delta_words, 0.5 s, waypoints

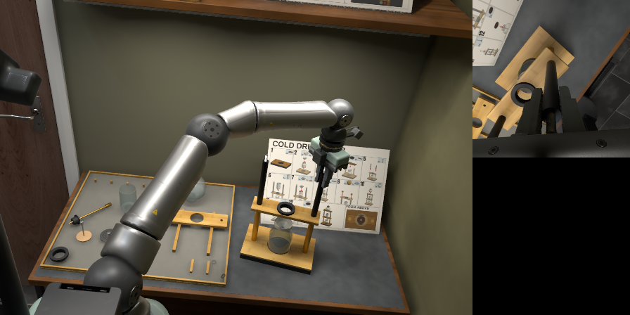R 317 806 1028, 0 100 0, 54 0 -84, 17. Base. Camera 1910, 5 59 81, 100 -8 0

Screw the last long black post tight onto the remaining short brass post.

R down 1 cw 35 close 17 B500500500
